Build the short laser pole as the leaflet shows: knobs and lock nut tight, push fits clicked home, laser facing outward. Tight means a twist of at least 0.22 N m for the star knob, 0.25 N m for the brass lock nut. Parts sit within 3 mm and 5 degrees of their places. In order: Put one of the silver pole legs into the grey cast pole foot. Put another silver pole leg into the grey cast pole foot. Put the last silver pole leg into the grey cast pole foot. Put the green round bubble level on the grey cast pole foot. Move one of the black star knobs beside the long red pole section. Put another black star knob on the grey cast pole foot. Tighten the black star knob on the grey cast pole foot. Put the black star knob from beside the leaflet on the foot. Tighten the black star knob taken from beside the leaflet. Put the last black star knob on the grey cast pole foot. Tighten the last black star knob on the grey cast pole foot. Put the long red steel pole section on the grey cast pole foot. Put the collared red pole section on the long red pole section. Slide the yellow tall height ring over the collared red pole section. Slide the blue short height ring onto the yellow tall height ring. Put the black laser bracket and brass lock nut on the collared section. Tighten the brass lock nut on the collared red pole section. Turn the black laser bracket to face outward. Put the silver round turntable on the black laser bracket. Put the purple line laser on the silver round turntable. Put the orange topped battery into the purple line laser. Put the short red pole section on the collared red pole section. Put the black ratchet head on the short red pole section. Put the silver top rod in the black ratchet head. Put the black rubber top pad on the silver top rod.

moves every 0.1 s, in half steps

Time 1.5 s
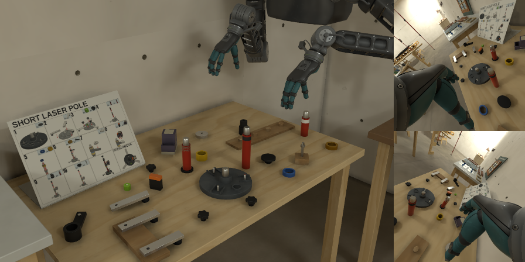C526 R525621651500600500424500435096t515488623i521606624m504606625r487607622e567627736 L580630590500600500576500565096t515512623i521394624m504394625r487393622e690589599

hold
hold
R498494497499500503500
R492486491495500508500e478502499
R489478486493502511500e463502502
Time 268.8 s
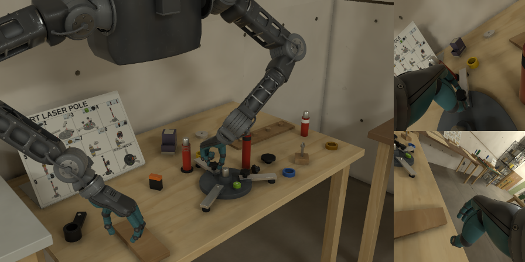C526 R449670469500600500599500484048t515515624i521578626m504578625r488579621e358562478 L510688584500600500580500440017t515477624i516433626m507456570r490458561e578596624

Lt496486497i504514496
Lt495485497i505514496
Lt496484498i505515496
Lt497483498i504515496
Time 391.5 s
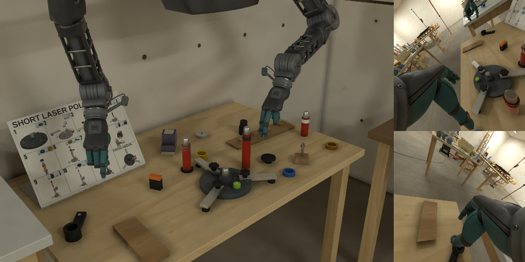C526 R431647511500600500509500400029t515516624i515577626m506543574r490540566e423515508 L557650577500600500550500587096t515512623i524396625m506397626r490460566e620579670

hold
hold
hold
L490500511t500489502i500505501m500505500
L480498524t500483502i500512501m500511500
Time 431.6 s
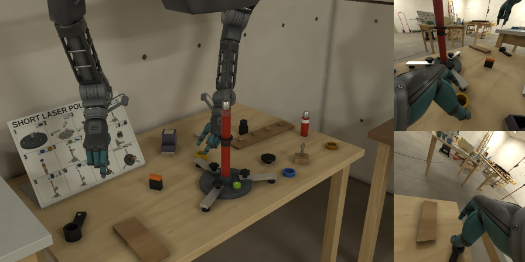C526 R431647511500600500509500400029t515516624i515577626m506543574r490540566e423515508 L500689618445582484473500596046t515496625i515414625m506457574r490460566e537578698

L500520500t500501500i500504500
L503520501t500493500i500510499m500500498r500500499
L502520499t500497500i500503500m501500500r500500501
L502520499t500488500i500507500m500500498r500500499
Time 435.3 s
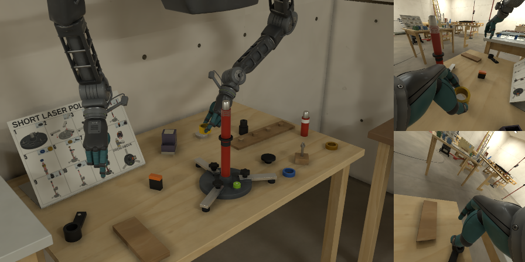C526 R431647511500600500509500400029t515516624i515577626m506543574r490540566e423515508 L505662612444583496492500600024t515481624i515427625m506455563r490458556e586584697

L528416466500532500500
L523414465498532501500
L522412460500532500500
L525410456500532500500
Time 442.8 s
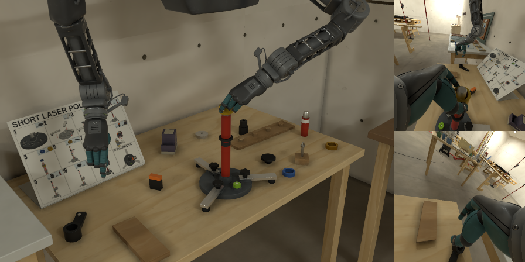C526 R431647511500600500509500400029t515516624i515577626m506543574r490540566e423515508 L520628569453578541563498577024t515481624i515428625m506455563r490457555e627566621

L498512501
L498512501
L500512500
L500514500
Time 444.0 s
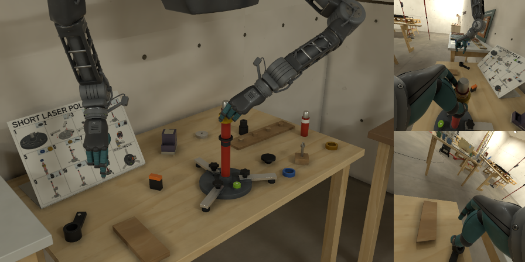C526 R431647511500600500509500400029t515516624i515577626m506543574r490540566e423515508 L520635569453578541563498577024t515481624i515428625m506455563r490457555e625569621

L499512503
L499512503
L499512503
L498512501
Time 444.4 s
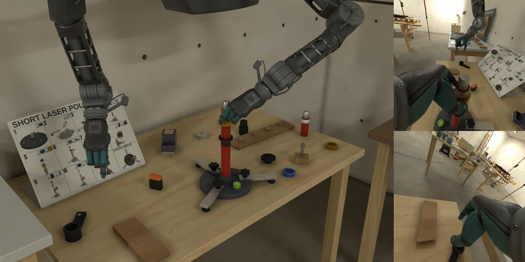C526 R431647511500600500509500400029t515516624i515577626m506543574r490540566e423515508 L520638569453578541563498577024t515481624i515428625m506455563r490457555e624570622

L498512501e497500495
L499512503
L501512502
L498512501
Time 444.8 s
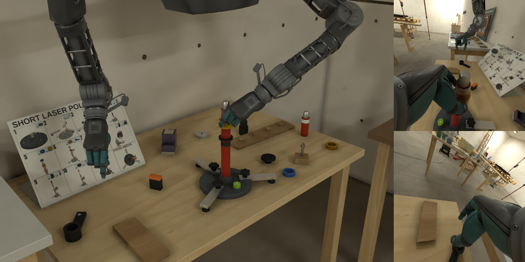C526 R431647511500600500509500400029t515516624i515577626m506543574r490540566e423515508 L520640569453578541563498577024t515481624i515428625m506455563r490457555e623571621

L500512500
L500512500
L498512501
L498512501
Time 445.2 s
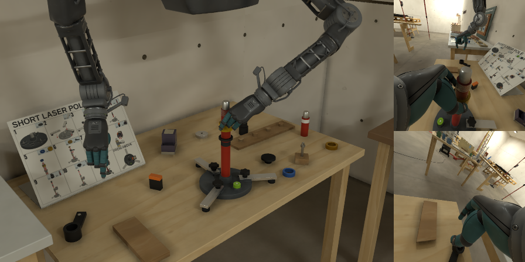C526 R431647511500600500509500400029t515516624i515577626m506543574r490540566e423515508 L520643569453578541563498577024t515481624i515428625m506455563r490457555e622572621

L498512501
L500512500
L500512500
L498512501
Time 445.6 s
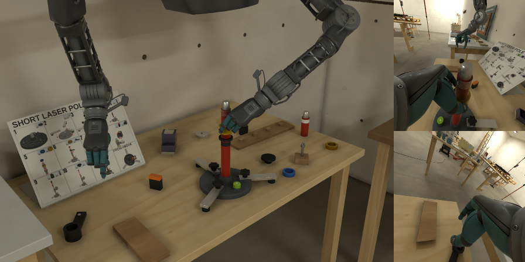C526 R431647511500600500509500400029t515516624i515577626m506543574r490540566e423515508 L520645569453578541563498577024t515481624i515428625m506455563r490457555e621573622

L498512501
L498512501
L499512503
L499510503t503485497
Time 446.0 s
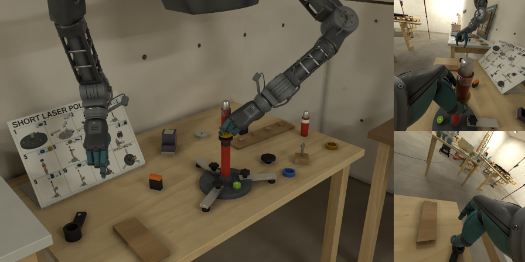C526 R431647511500600500509500400029t515516624i515577626m506543574r490540566e423515508 L520648569453578541563498577024t515481624i515428625m506455563r490457555e620575622

L499512503
L499512503
hold
hold
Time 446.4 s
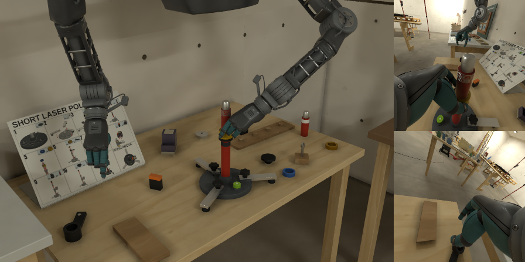C526 R431647511500600500509500400029t515516624i515577626m506543574r490540566e423515508 L520649569452578541563498577024t516481624i515428625m506455563r490457555e619575623

hold
L499506503
hold
L498506504t500486497
L498508504
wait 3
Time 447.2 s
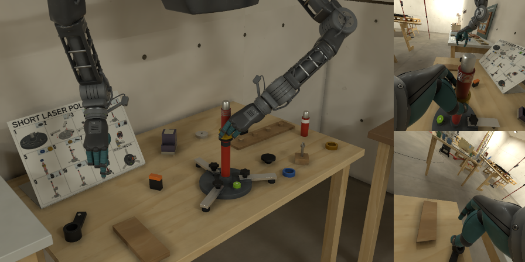C526 R431648511500600500509500400029t515516624i515577626m506543574r490540566e423515508 L520650569452578540563499577025t516481624i515428625m506455563r490457555e619576623

L498500501500500500500
hold
hold
hold
L500500500
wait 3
Lt500486498i501511498
Lt500494499i500505499
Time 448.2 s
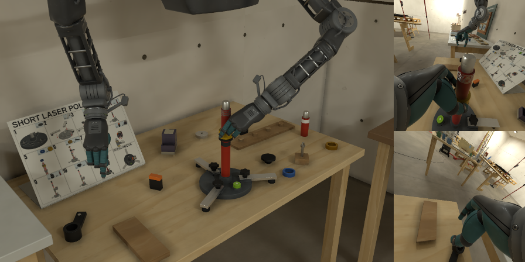C526 R431647511500600500509500400029t515516624i515577626m506543574r490540566e423515508 L520649569452578540563499577026t515482624i515427625m506455563r490457555e619575623

Lt500501500i500499500
Lt500503500i500498500
Lt500504500i500496500
Lt500509500i500490500m500501504r500501503
Lt500507500m500501506r500501505
Lt500504500m500500507r500501505
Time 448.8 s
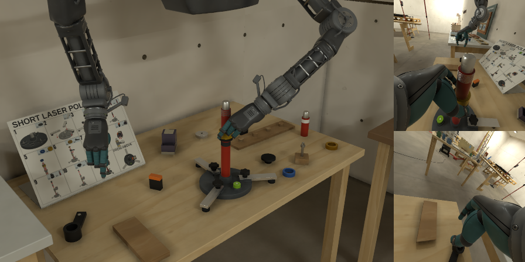C526 R431647511500600500509500400029t515516624i515577626m506543574r490540566e423515508 L520649569452578540563499577038t515490624i515418625m506456566r490458558e619575623

Lm500500506r500501505
Lm500500505r500501505
Lr500501504
Lm500500502r500501503
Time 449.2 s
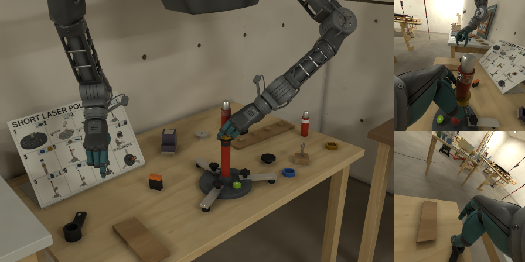C526 R431647511500600500509500400029t515516624i515577626m506543574r490540566e423515508 L520649569452578540563499577040t515491624i515416625m506456573r490459565e619575623

hold
hold
L515498486
L535496469
L559488454
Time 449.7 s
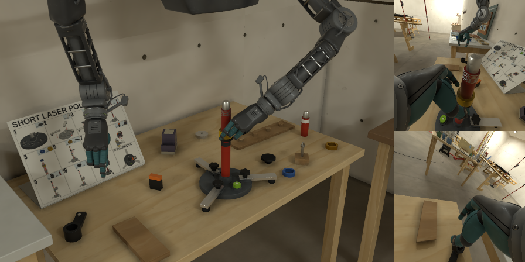C526 R431647511500600500509500400029t515516624i515577626m506543574r490540566e423515508 L523649565452578540563499577039t515491624i515416625m506456574r490460566e620575622

L575482453499500498500
L585496470498500497500
L588516494495502496500e523490526
L588534516495502496500e522494536
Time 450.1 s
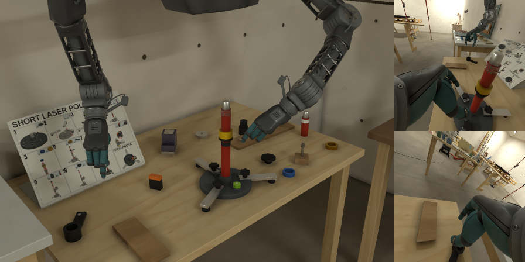C526 R431647511500600500509500400029t515516624i515577626m506543574r490540566e423515508 L541649559454580539564499577039t515491624i515416625m506456574r490460566e624573626

L582542526495500496500e518500543
L577548537496500498500e512506546
L572552544
L568558549499500498500
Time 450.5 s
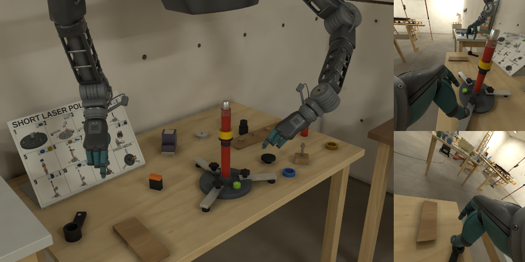C526 R431647511500600500509500400029t515516624i515577626m506543574r490540566e423515508 L559659567456582537564500577039t515491624i515416625m506456574r490460566e627573636

L563564552
L559568553
L556570552
L548574548e480520513
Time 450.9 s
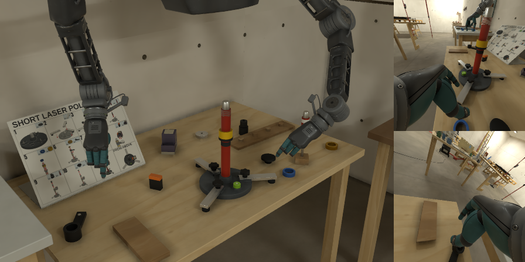C526 R431647511500600500509500400029t515516624i515577626m506543574r490540566e423515508 L572673578456582537564500577039t515491624i515416625m506456574r490460566e624578644

L540576538e473524498
L528564525
L514548515
L507526507
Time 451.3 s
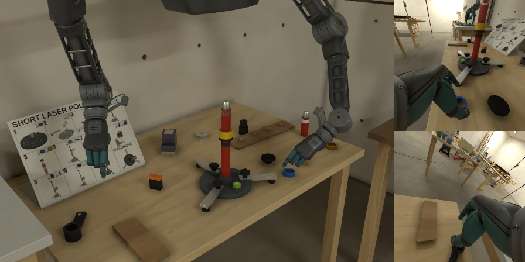C526 R431647511500600500509500400029t515516624i515577626m506543574r490540566e423515508 L578687585456582537564500577039t515491624i515416625m506456574r490460566e618583642

hold
hold
hold
hold
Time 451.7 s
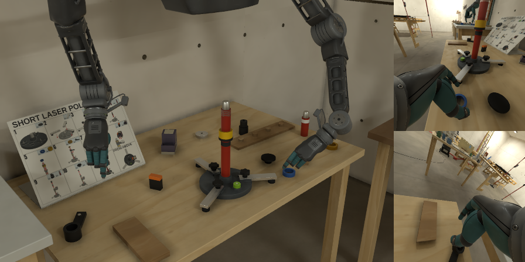C526 R431647511500600500509500400029t515516624i515577626m506543574r490540566e423515508 L579688585456582537564500577039t515491624i515416625m506456574r490460566e618583642

L501504497
L501510494
L499516494
L497518495
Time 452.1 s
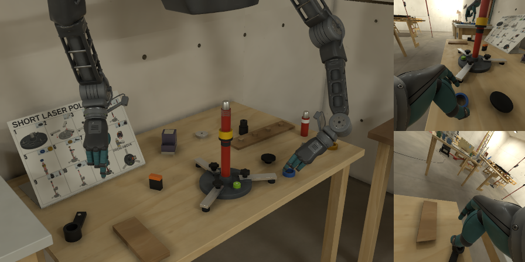C526 R431647511500600500509500400029t515516624i515577626m506543574r490540566e423515508 L579691584456582537564500577039t515491624i515416625m506456574r490460566e616584640

L500520496
L502522496
L501522497
L499520498
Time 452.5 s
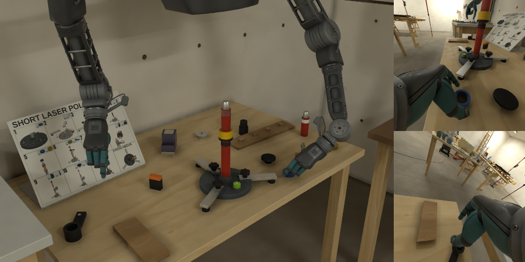C526 R431647511500600500509500400029t515516624i515577626m506543574r490540566e423515508 L579695583456582537564500577039t515491624i515416625m506456574r490460566e611587636

L500516500
L500512500
hold
hold
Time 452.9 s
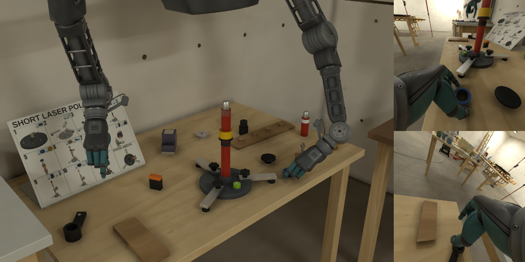C526 R431647511500600500509500400029t515516624i515577626m506543574r490540566e423515508 L579697583456582537564500577040t516491624i515416625m506456574r490460566e608588634

hold
Lt499495500i500506500
hold
hold
Lt499496500i500505500
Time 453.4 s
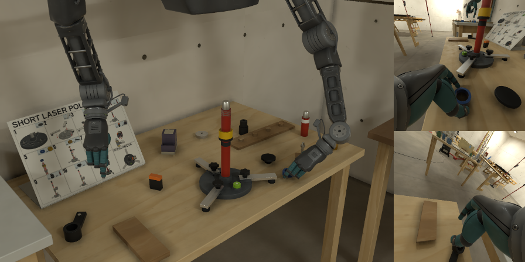C526 R431647511500600500509500400029t515516624i515577626m506543574r490540566e423515508 L579697583456582537564500577034t516488624i515421625m506456574r490460566e608588634

Lt499496500
Li500505500
Lt499496500i500504500
L499500503t499502500i500493500
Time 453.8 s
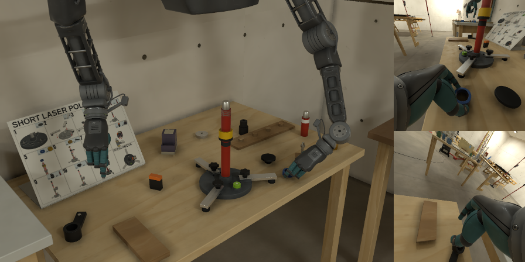C526 R431647511500600500509500400029t515516624i515577626m506543574r490540566e423515508 L579697583456582537564500577029t516485624i515426625m506456574r490460566e608588634

L499498506i500491500
L499498506t499504500
Lt500502500i500499500
Lt500501500
Lt500499500
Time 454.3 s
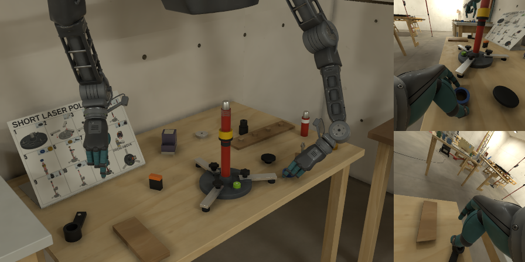C526 R431647511500600500509500400029t515516624i515577626m506543574r490540566e423515508 L579697584456582537564500577035t515488624i515418625m506456574r490460566e609588635

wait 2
Lt500495500i500505500
hold
Lt500496500i500505500
Lt500496500i500505500
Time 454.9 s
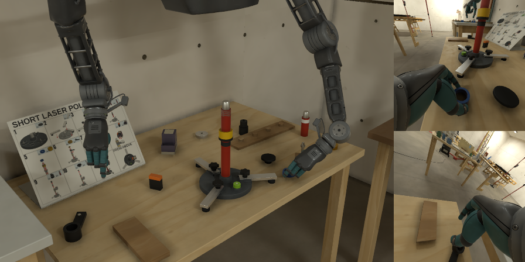C526 R431647511500600500509500400029t515516624i515577626m506543574r490540566e423515508 L579697584456582537564500577028t515483624i515424625m506456574r490460566e609588635

hold
Lt500501500i499500500
Lt500495499i500505499r500500499
Lt501489498i501510498m500500497r500500497
Lt501485498i502514498
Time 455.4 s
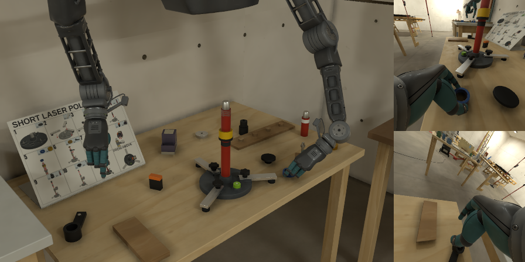C526 R431647511500600500509500400029t515516624i515577626m506543574r490540566e423515508 L579697584456582537564500577026t515482624i515426625m506456573r490460565e609588635

Lt501487498m500500497r500500497
Lt501486498i502514498m500500497r500500497
Li501515497m500500497
Lm500500497r500500497
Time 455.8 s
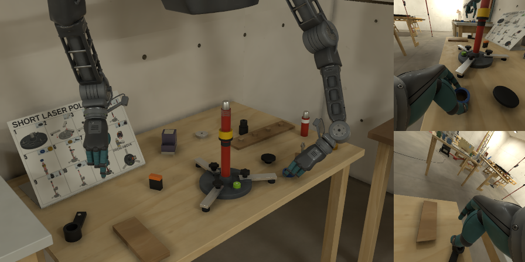C526 R431647511500600500509500400029t515516624i515577626m506543574r490540566e423515508 L579697584456582537564500577025t515481624i516426625m506456569r490460561e609588635

Lm500500497
Li502514497m500500497r500499497
L500488500
L498464501m500500497r500499498
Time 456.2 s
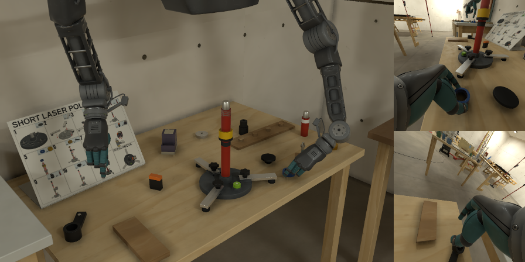C526 R431647511500600500509500400029t515516624i515577626m506543574r490540566e423515508 L578696584456582537564500577025t515481624i515426625m506456565r490459558e610587636

L497436499e561466542
L492412498e571452545
L482400494m500499499r500499499e566450541
L469400491e553452533
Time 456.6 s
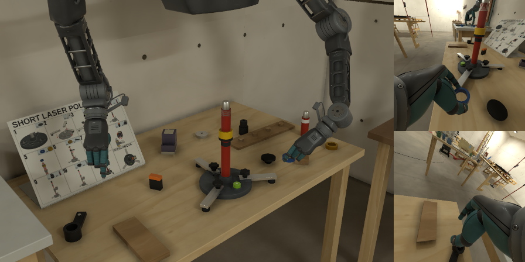C526 R431648511500600500509500400029t515516624i515577626m506543574r490540566e423515508 L577679583457582537564499577025t515481624i516427625m506456563r490458556e624578646

L460404489499500503500e543458520
L459408488e536462513
L460412489e530464507
L459410490
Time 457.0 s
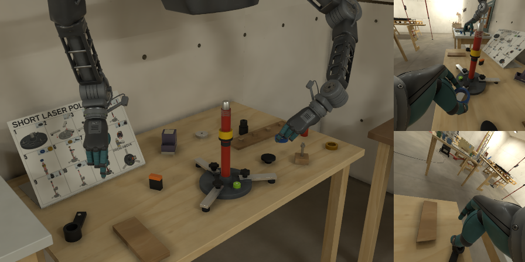C526 R431647511500600500509500400029t515516624i515577626m506543574r490540566e423515508 L568658581456582536564500577025t515481624i516427625m506455563r490457556e632569649

L460408489
L462408488
L458408486
L453412485e518470479
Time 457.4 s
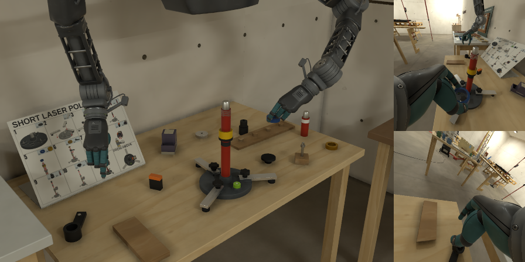C526 R431648511500600500509500400029t515516624i515577626m506543574r490540566e423515508 L559638578456582536564500577025t515481624i516427625m506455563r490457556e637562649

L444418485
L431426484
L419436484
L415446485
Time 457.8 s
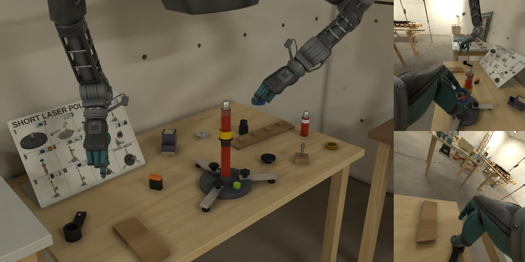C526 R431647511500600500509500400029t515516624i515577626m506543574r490540566e423515508 L545622575456582536564500577025t515481624i516427625m506455563r490457556e639559641

L411458482
L405470477
L414484478e465518432
L436498484
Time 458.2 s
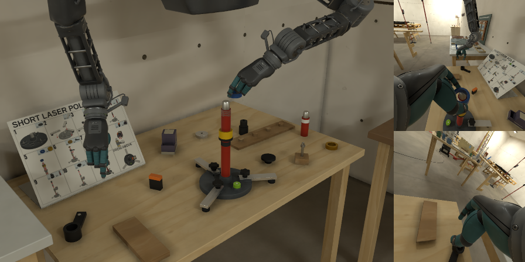C526 R431647511500600500509500400029t515516624i515577626m506543574r490540566e423515508 L525615570456582537564500577025t515481624i516427625m506455563r490457556e633562626

L464502492
L486502497
hold
hold
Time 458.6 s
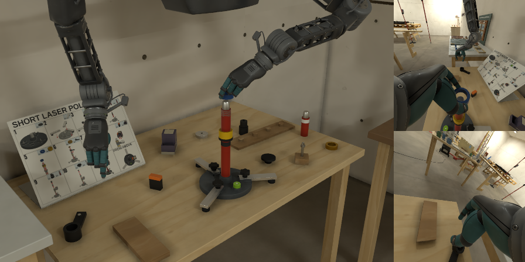C526 R431647511500600500509500400029t515516624i515577626m506543574r490540566e423515508 L520615569456582536564500577025t515481624i516427625m506455563r490457556e630564623

hold
L500502500
L500506500
L500510500
L500510500
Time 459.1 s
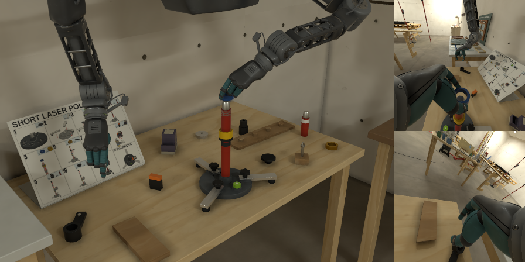C526 R431647511500600500509500400029t515516624i515577626m506543574r490540566e423515508 L520616569456582536564500577025t515481624i516427625m506455563r490457556e630564623

L500510500
L500512500
L500512500
L500512500
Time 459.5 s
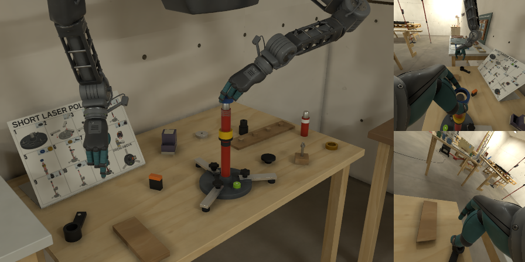C526 R431647511500600500509500400029t515516624i515577626m506543574r490540566e423515508 L520619569456582536564500577025t515481624i516427625m506455563r490457556e629565623

L499512498
L499510498
L500510500
L500512500
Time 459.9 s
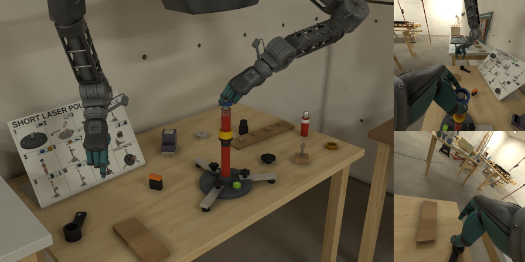C526 R431647511500600500509500400029t515516624i515577626m506543574r490540566e423515508 L520621569456582536564500577025t515481624i516427625m506455563r490457556e628566623

L500510500
L501508502
L501508502
hold
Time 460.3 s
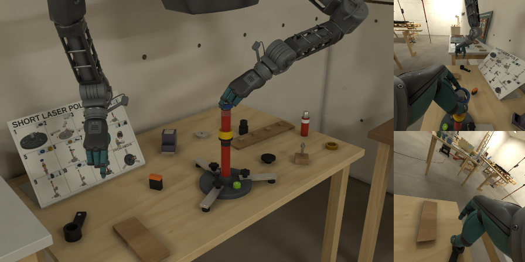C526 R431647511500600500509500400029t515516624i515577626m506543574r490540566e423515508 L520623569456582536564500577025t515481624i516427625m506455563r490457556e628567624

hold
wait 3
L501502497
L499502494
L499500494501500497500
